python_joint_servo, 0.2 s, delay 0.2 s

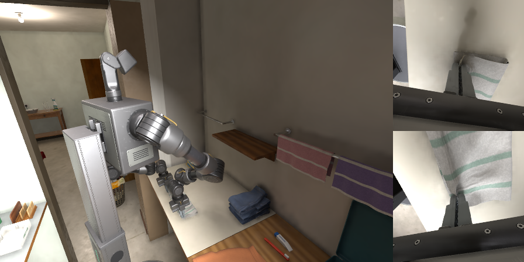R joints 46 14 -114 96 -58 -54 96, 280 -114 15, 13 -3 -99, 94 -32 14, 2. L joints -6 5 -21 93 -9 -78 102, 372 153 15, 14 -4 -99, 94 -32 14, 3. Torso joints 927. Base. Camera -294 -867 874, 66 68 -33, 71 -71 -5
right.servo_j([0.802, 0.251, -1.985, 1.678, -1.005, -0.937, 1.676])
right.gripper.move(0.002)
left.servo_j([-0.097, 0.083, -0.360, 1.623, -0.164, -1.357, 1.777])
left.gripper.move(0.003)
torso.move(0.927)
base.move(0.000, 0.000, 0.000)

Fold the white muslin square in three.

right.servo_j([0.791, 0.245, -1.986, 1.678, -1.010, -0.951, 1.686])
right.gripper.move(0.000)
left.servo_j([-0.115, 0.090, -0.356, 1.641, -0.164, -1.359, 1.775])
left.gripper.move(0.000)
